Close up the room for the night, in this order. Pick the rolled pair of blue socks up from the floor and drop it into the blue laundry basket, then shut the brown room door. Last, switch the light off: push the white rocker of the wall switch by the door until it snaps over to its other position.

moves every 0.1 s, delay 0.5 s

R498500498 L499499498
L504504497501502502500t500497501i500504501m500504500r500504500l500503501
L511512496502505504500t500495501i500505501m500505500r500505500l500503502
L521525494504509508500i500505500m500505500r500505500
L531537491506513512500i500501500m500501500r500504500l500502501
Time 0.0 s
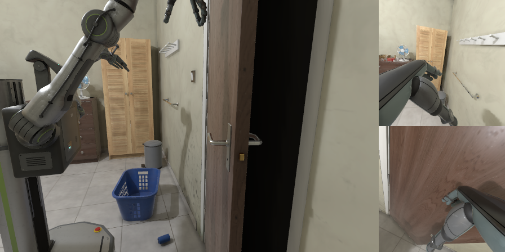C512 R493445466500600500596500527114t518487647i525624648m505625649r485625645l467623622e421458445 L373476672556564552541533415114t518513647i525376648m505376649r485375645l467377622e279490637

L538546489507516515500t500493501i500503500m500502500
R499500498 L542552486508518516500t500499500i500501500l500499499
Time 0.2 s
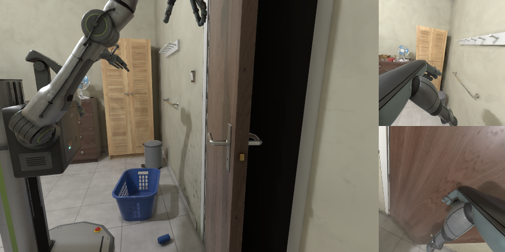C512 R493445466500600500596500527114t518487647i525624648m505625649r485625645l467623622e421458445 L373477672556565552541533415114t518512647i525377649m505377649r485376645l467378623e279490637

L544555484508520516500t500497500i500502500l500500501e536543534
L544556483508521515500t500502499i500499500m500501500l501503502e529535526
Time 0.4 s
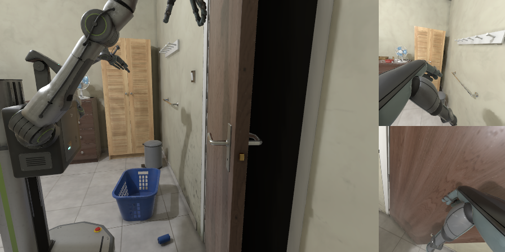C512 R493445466500600500596500527114t518487647i525624648m505625649r485625645l467623622e420458445 L376480671556566550535536414109t518508648i525382649m505380649r485380645l467380624e281492640

L540554485508520514500l500502501e518522515
Re504503501 L534549487507518512500e508510506
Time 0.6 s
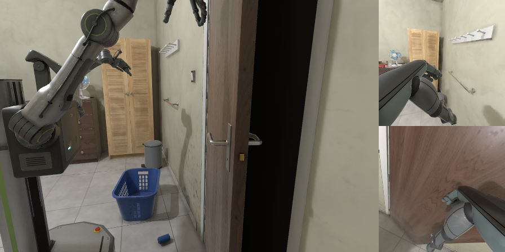C512 R493445466500600500596500527114t518487647i525624648m505625649r485625645l467623622e420458445 L383488670554569548524542413106t518506648i525382649m505381649r485382645l467382625e285497645

L528545487507516511500e515525513
R498500498 L528547486507517511500e526547523
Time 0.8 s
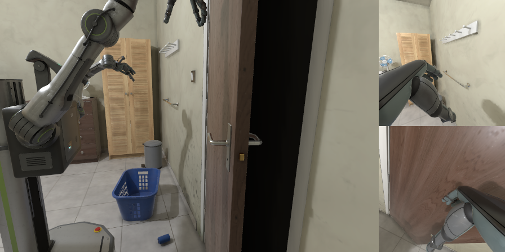C512 R493445466500600500596500527114t518487647i525624648m505625649r485625645l467623622e420458445 L390498667552572546510548413104t518504648i525384649m505382649r485382645l466380624e290503650

L532554485508519512500
L534560485508521512500
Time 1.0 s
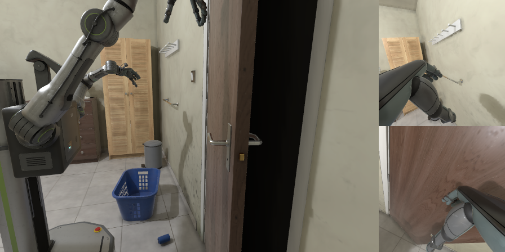C512 R494445466500600500596500527114t518487647i525624648m505625649r485625645l467623622e420457445 L399510664551575543491554416105t518505648i525383649m505382649r485382645l467383626e294508654

L533563483509521512500
R498500497 L530563481509522512500
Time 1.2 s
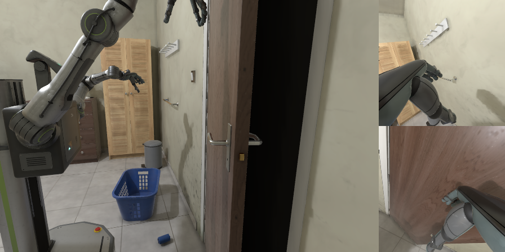C512 R493445465500600500596500527114t518487647i525624648m505625649r485625645l467623622e421458445 L404518662549577541480556420105t518506648i525383649m505383649r485382645l467382625e296510655

L528564479509522512500
R498500497 L526564479509522511500
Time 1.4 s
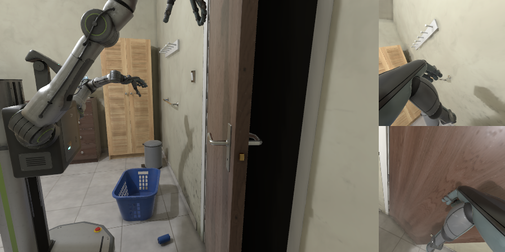C512 R493445466500600500596500527114t518487647i525624648m505625649r485625645l467623622e420458445 L409525660548578540470557424105t518506648i525383649m505383649r485382645l467382625e301521660

L524566477509521510500
L521566476510521509500
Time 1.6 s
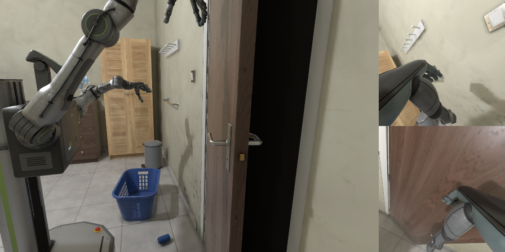C512 R494445466500600500596500527114t518487647i525624648m505625649r485625645l467623622e420458445 L415536658547580537456558431105t518506648i525383649m505383649r485382645l467382625e306532663

L518567475510521509500
L515567474510521508500
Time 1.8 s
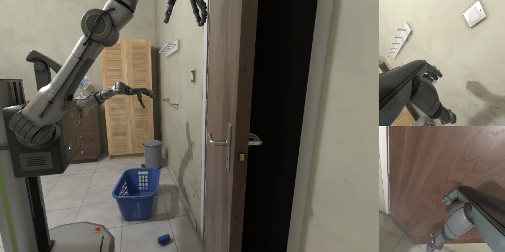C512 R493445466500600500596500527114t518487647i525624648m505625649r485625645l467623622e420458445 L421550654546582535440557444105t518506648i525383649m505383649r485382645l466382625e311545665

L513567473510521508500
L511567472509520507500
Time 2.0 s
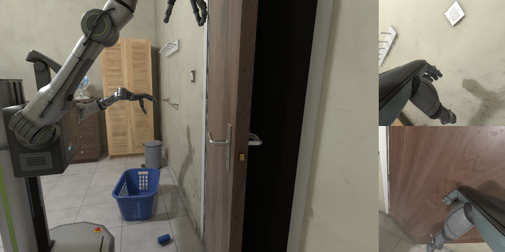C512 R493445466500600500596500527114t518487647i525624648m505625649r485625645l467623622e420458445 L424559651545582534433557452105t518506648i525383649m505383649r485382645l466382625e314558665

L510567471509520507500
L508567470509519506500
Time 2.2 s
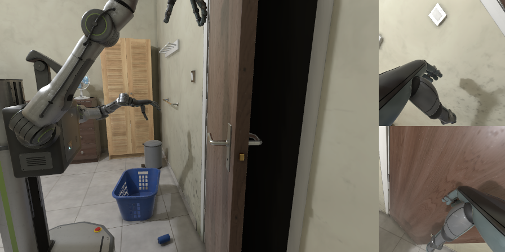C512 R493445466500600500596500527114t518487647i525624648m505625649r485625645l467623622e420458445 L429574646544583534422554468105t518506648i525383649m505383649r485382645l466382625e317573663

L507567470510519506500
L505566469510518506500
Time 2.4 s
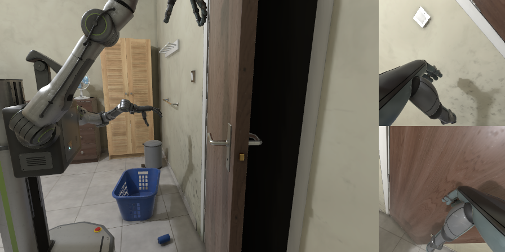C512 R493445466500600500596500527114t518487647i525624648m505625649r485625645l467623622e420458445 L431586642544583533417552481105t518506648i525383649m505383649r485382645l466382625e317587659

L504567469509518506500
L504567469509518505500
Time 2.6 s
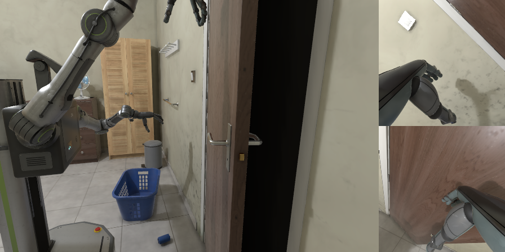C512 R493445466500600500596500527114t518487647i525624648m505625649r485625645l467623622e420458445 L433595638545583533414550491105t518506648i525383649m505383649r485382645l466382625e317600653

L503567469509518505500
L502566468509518504500
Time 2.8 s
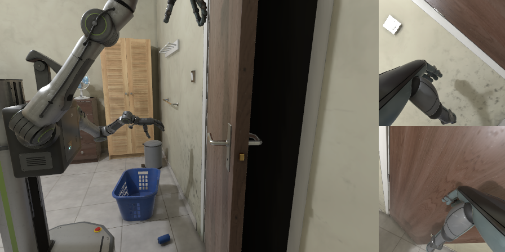C512 R493445466500600500596500527114t518487647i525624648m505625649r485625645l467623622e420458445 L434609632545583533411546507105t518506648i525383649m505383649r485382645l466382625e317613646

L501566468509517504500
L501566468509517504500
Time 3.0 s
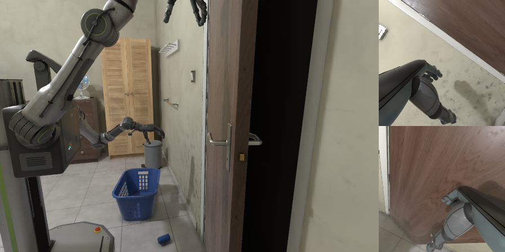C512 R493445466500600500596500527114t518487647i525624648m505625649r485625645l467623622e420458445 L435621626546583533411541519105t518506648i525383649m505383649r485382645l466382625e316625636

L500567468509517504500
L500567468509517504500
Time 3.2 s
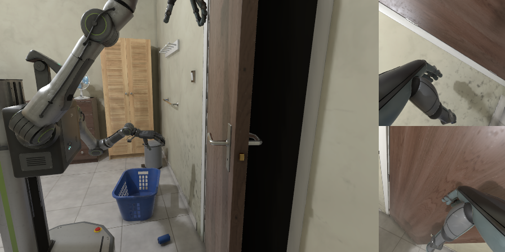C512 R493445466500600500596500527114t518487647i525624648m505625649r485625645l467623622e420458445 L436633621546582532412537531105t518506648i525383649m505383649r485382645l466382625e315634626

L499566467509516503500
L499566467509516503500
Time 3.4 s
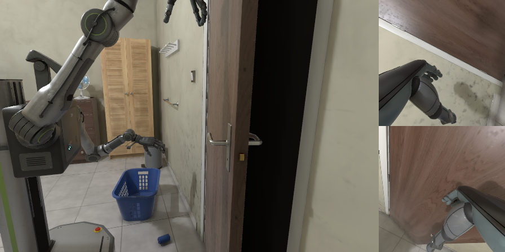C512 R493445466500600500596500527114t518487647i525624648m505625649r485625645l467623622e420458445 L437645616548582532415533541105t518506648i525383649m505383649r485382645l466382625e314641616

L498566467509516502500
L498567468510517502500
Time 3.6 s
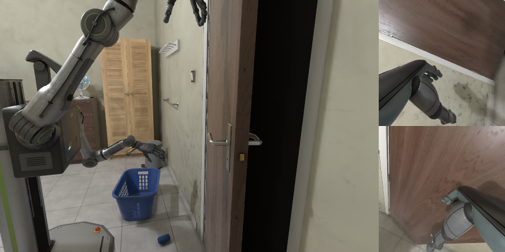C512 R493445466500600500596500527114t518487647i525624648m505625649r485625645l467623622e420458445 L437656610549581532419528551105t518506648i525383649m505383649r485382645l466382625e313647606

L497567467510517502500
L497566467510517502500
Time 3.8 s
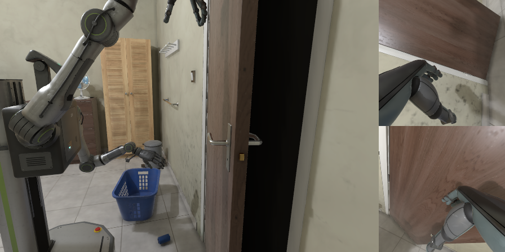C512 R493445466500600500596500527114t518487647i525624648m505625649r485625645l467623622e420458445 L437665606550581532423525558105t518506648i525383649m505383649r485382645l466382625e312651597

L497565467509516502500
L497562469509516502500
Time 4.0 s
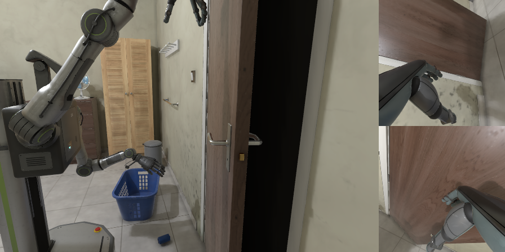C512 R493445466500600500596500527114t518487647i525624648m505625649r485625645l467623622e420458445 L437680599552579532430519569105t518506648i525383649m505383649r485382645l466382625e312654588

L497557471508515502500
L497546476507512501500
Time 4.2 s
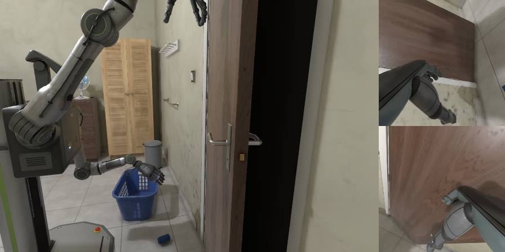C512 R493445466500600500596500527114t518487647i525624648m505625649r485625645l467623622e420458445 L437689595554578531435515575105t518506648i525383649m505383649r485382645l466382625e313656581

L497534481505509501500
L497520488503506500500
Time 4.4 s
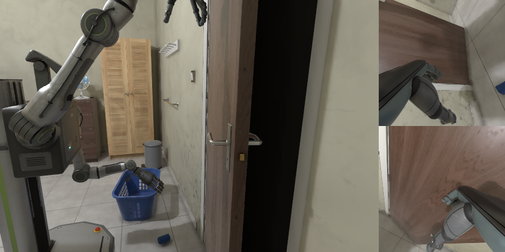C512 R493445466500600500596500527114t518487647i525624648m505625649r485625645l467623622e420458445 L437700589556577531443510581105t518506648i525383649m505383649r485382645l466382625e314657575

hold
hold
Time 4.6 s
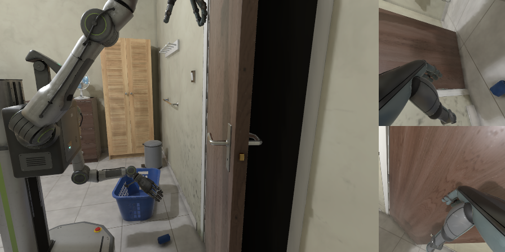C512 R493445466500600500596500527114t518487647i525624648m505625649r485625645l467623622e420458445 L437711584558576529450504587105t518506648i525383649m505383649r485382645l466382625e316658570

hold
hold
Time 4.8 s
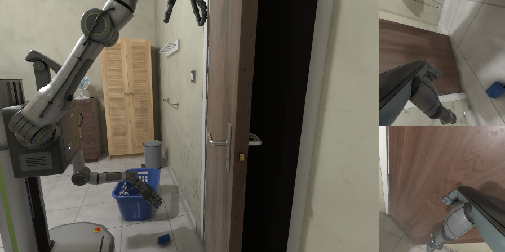C512 R493445466500600500596500527114t518487647i525624648m505625649r485625645l467623622e420458445 L436718580559575529456501590105t518506648i525383649m505383649r485382645l466382625e317658567

hold
hold
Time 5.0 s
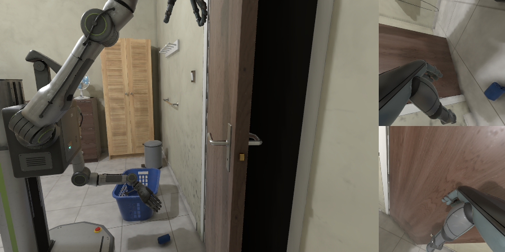C512 R493445466500600500596500527114t518487647i525624648m505625649r485625645l467623622e420458445 L436720579560575528458500591105t518506648i525383649m505383649r485382645l466382625e318658567

L500498500
hold
hold
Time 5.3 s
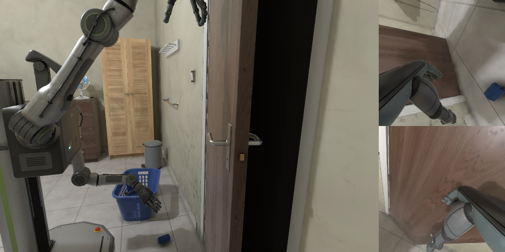C512 R493445466500600500596500527114t518487647i525624648m505625649r485625645l467623622e420458445 L436720579560575528458500591105t518506648i525383649m505383649r485382645l466382625e318658567

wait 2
R498502499e504505500 L499501500
R498507499e504510500 L499506500e501507500
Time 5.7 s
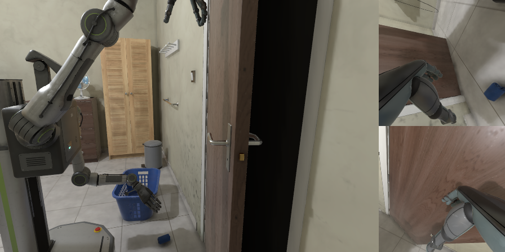C512 R493445466500600500596500527114t518487647i525624648m505625649r485625645l467623622e420458445 L436720579560575528458500591105t518506648i525383649m505383649r485382645l466382625e318658567

R498513499e503516500 L499512500e501513500
R498521500e505524500 L500519500e502520500
R498526500e512534500 L500525500e502524501
R498532500e511535500 L500530500e503526501
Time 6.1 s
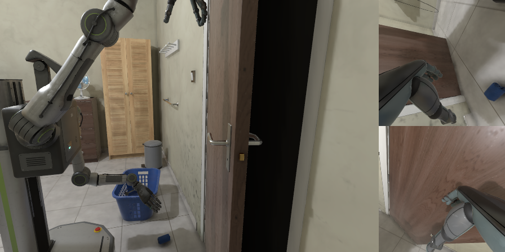C512 R493445466500600500596500527114t518487647i525624648m505625649r485625645l467623622e420458445 L436720579560575528458500591105t518506648i525383649m505383649r485382645l466382625e318658567

R498532499e506532500 L500530500e502527500
R497532499e500528500 L500529500e502528500
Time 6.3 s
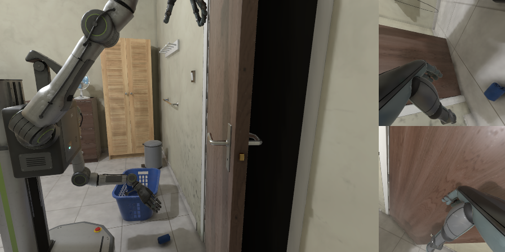C512 R493446465500600500596500527114t518487647i525624648m505625649r485625645l467623622e421460445 L436721579560575528458500591105t518506648i525383649m505383649r485382645l466382625e318660567

R496530499e499527501 L499528500e502528500
R496529500e499527501 L499528500e501528500
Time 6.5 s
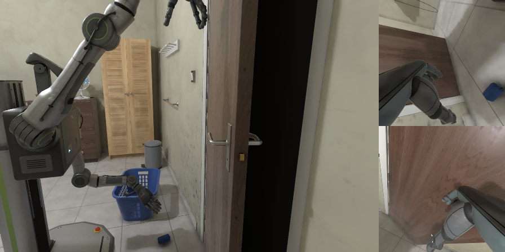C512 R493451466500600500596500527114t518487647i525624648m505625649r485625645l467623622e422465445 L436726579560575528458500591105t518506648i525383649m505383649r485382645l466382625e318664567

R497529500e500528501 L499528500e501528500
R497530500e500528501 L500529500e502528500
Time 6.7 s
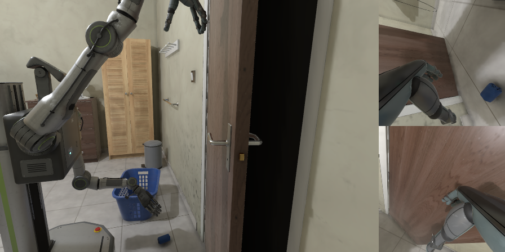C512 R494456466500600500596500527114t518487647i525624648m505625649r485625645l467623622e424472445 L436730579560575528458500591105t518506648i525383649m505383649r485382645l466382625e318669567

R497530499e500528500 L500528500e502528500
R497529499e500528500 L500527500e501528500
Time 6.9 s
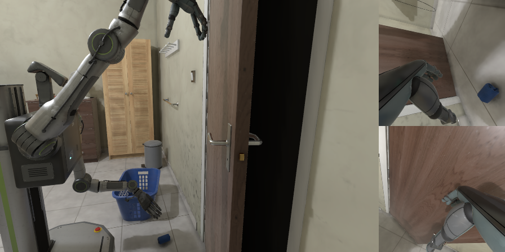C512 R494462465499600500596501527114t518487647i525624648m505625649r485625645l467623622e424476445 L436737579560575528458500591105t518506648i525383649m505383649r485382645l466382625e318674567

R497529499e500528500 L500527500e501528500
R497529499e500528500 L500528500e501528500
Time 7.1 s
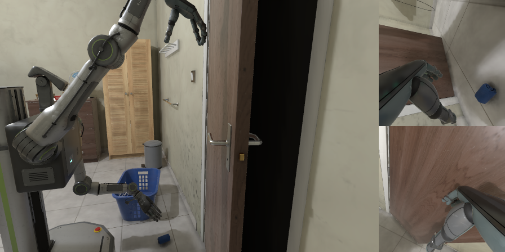C512 R494467466499600500596501527114t518487647i525624648m505625649r485625645l467623622e424481445 L436742579560575528458500591105t518506648i525383649m505383649r485382645l466382625e318679567

R497529500e500528501 L499528500e501528500
R498530500e501528501 L500527500e501528500
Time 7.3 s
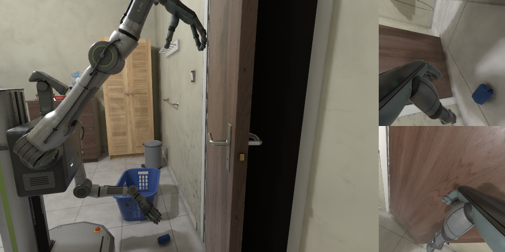C512 R493471466499600500596501527114t518487647i525624648m505625649r485625645l467623622e424486445 L436746579560575528458500591105t518506648i525383649m505383649r485382645l466382625e318684567

R498530500e501528501 L500527500e501528500
R498529499e501528500 L500527500e501528500
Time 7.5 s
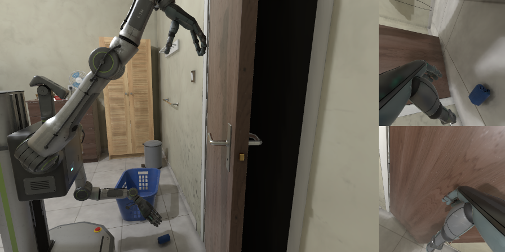C512 R493477466499600500596501527114t518487647i525624648m505625649r485625645l467623622e424491445 L436752579560575528458500591105t518506648i525383649m505383649r485382645l466382625e318689567

R497526499e500528500 L500524500e500528500
R497520499e488516500 L499519500e499526500
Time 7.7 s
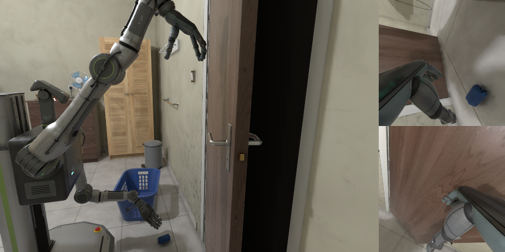C512 R493481465499600500596501527114t518487647i525624648m505625649r485625645l467623622e424496445 L436756579560575528458500591105t518506648i525383649m505383649r485382645l466382625e318694567

R497513500e488508501 L499513500e500518500
R497506500e491502501
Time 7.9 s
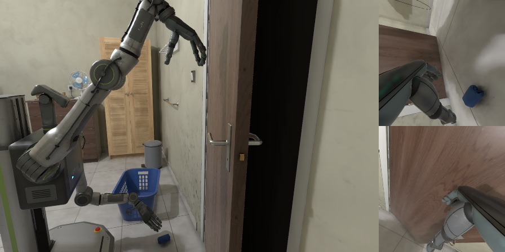C512 R493487466499600500596501527114t518487647i525624648m505625649r485625645l467623622e424501445 L436762579560575528458500591105t518506648i525383649m505383649r485382645l466382625e318699567

hold
hold
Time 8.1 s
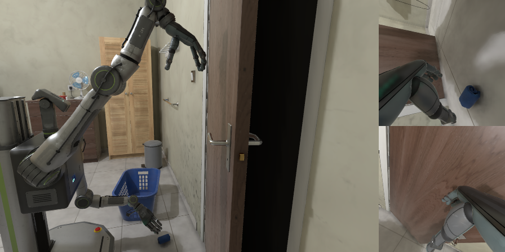C512 R494491466499600500596501527114t518487647i525624648m505625649r485625645l467623622e424506445 L436765579560575528458500591105t518506648i525383649m505383649r485382645l466382625e318704567

hold
hold
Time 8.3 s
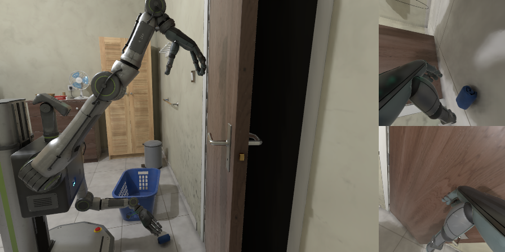C512 R494495465500600500596500527114t518487647i525624648m505625649r485625645l467623622e421508445 L436769579560575528458500591105t518506648i525383649m505383649r485382645l466382625e318707567

L501501501t500498500l500497499
L505507503500499500500t500495500i500503500m500504500r500504500l500498499
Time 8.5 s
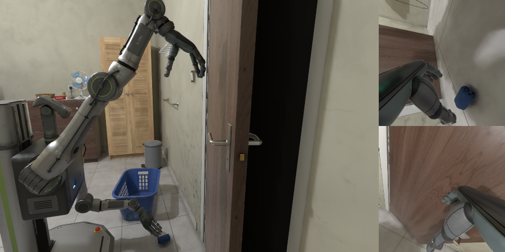C512 R493495466500600500596500527114t518487647i525624648m505625649r485625645l467623622e420508445 L436770579560575528458500591105t518506648i525383649m505383649r485382645l466382625e318708567

L510516506500498500500t500494500i500507500m500507500r500507500l501502501
L516529509500497500500t500494500i500509500m500505500r500505500l501505503
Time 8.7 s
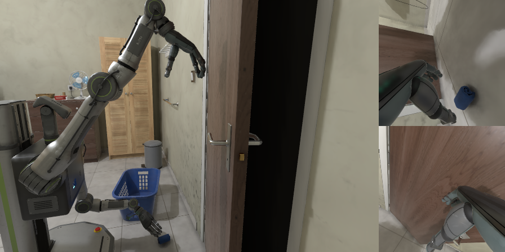C512 R493495465500600500596500527114t518487647i525624648m505625649r485625645l467623622e421508445 L436770579560575528458500591105t518506648i525383649m505383649r485382645l466382625e318708567

L520538511500496500500t500494500i500504500m500505500r500505500l500505502
L523543513500496500500i500503500m500505500r500505500
